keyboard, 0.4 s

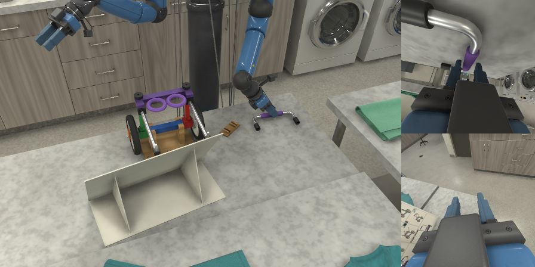R -504 647 1126, -61 42 -67, -74 0 67, 40. L 304 1037 1254, 64 76 10, -23 6 97, 31. Base. Camera 1062, 0 68 73, 100 0 0

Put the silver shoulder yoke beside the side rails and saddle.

L> f2 s1
